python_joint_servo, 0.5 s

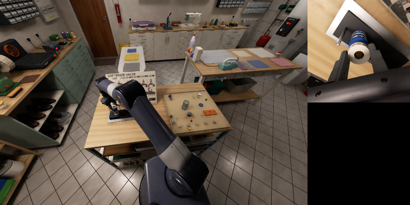R joints -37 63 42 0 75 -18, 562 380 134, 0 0 -100, 81 -58 0, 37. Torso joints 591. Base. Head -8 49. Camera 19 144 754, 65 -10 -75, -15 -99 0
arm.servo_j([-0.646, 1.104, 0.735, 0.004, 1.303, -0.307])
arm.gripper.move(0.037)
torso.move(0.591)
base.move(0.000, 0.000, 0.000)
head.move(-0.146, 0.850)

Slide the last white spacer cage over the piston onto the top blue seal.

arm.servo_j([-0.647, 1.118, 0.745, 0.004, 1.279, -0.306])
arm.gripper.move(0.027)
head.move(-0.148, 0.850)
